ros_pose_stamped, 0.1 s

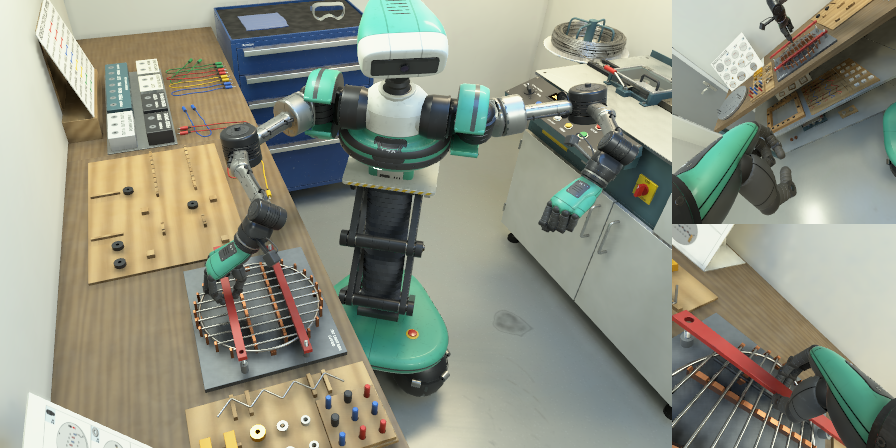R 663 -275 77, -4 -2 -100, 54 -84 0, 13, tips 16 33 124, 24 61 125, 7 60 125, -10 43 56, -22 42 51. L 371 421 163, 1 0 -100, -68 73 -1, 5, tips 18 -32 106, 18 -61 108, 6 -44 74, -10 -41 66, -22 -39 59. Base. Camera 1446 130 965, -76 -16 -63, -22 98 1
right_pose: {position: {x: 0.6631, y: -0.2747, z: 0.0766}, orientation: {x: 0.960, y: 0.279, z: -0.022, w: 0.005}}
right_gripper: {position: 0.0126}
right_thumb: {thumb_x: 0.0161, thumb_y: 0.0327, thumb_z: 0.1241}
right_index: {index_x: 0.0238, index_y: 0.0606, index_z: 0.1254}
right_middle: {middle_x: 0.0071, middle_y: 0.0600, middle_z: 0.1254}
right_ring: {ring_x: -0.0101, ring_y: 0.0430, ring_z: 0.0558}
right_little: {little_x: -0.0220, little_y: 0.0421, little_z: 0.0508}
left_pose: {position: {x: 0.3707, y: 0.4207, z: 0.1634}, orientation: {x: -0.365, y: 0.931, z: -0.003, w: 0.003}}
left_gripper: {position: 0.0051}
left_thumb: {thumb_x: 0.0178, thumb_y: -0.0324, thumb_z: 0.1060}
left_index: {index_x: 0.0182, index_y: -0.0614, index_z: 0.1083}
left_middle: {middle_x: 0.0064, middle_y: -0.0436, middle_z: 0.0740}
left_ring: {ring_x: -0.0095, ring_y: -0.0405, ring_z: 0.0656}
left_little: {little_x: -0.0215, little_y: -0.0394, little_z: 0.0592}
base: {forward: 0.0000, left: 0.0000, turn_left: 0.000}

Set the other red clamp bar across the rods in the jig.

right_pose: {position: {x: 0.6624, y: -0.2753, z: 0.0722}, orientation: {x: 0.959, y: 0.281, z: -0.027, w: 0.010}}
right_gripper: {position: 0.0000}
right_thumb: {thumb_x: 0.0182, thumb_y: 0.0528, thumb_z: 0.1170}
right_index: {index_x: 0.0218, index_y: 0.0505, index_z: 0.1221}
right_middle: {middle_x: 0.0061, middle_y: 0.0501, middle_z: 0.1213}
right_ring: {ring_x: -0.0102, ring_y: 0.0432, ring_z: 0.0557}
right_little: {little_x: -0.0214, little_y: 0.0417, little_z: 0.0511}
left_pose: {position: {x: 0.3705, y: 0.4207, z: 0.1634}, orientation: {x: -0.365, y: 0.931, z: -0.003, w: 0.003}}
left_gripper: {position: 0.0055}
left_thumb: {thumb_x: 0.0179, thumb_y: -0.0317, thumb_z: 0.1065}
left_index: {index_x: 0.0182, index_y: -0.0606, index_z: 0.1083}
left_middle: {middle_x: 0.0064, middle_y: -0.0435, middle_z: 0.0741}
left_ring: {ring_x: -0.0096, ring_y: -0.0402, ring_z: 0.0653}
left_little: {little_x: -0.0211, little_y: -0.0397, little_z: 0.0584}
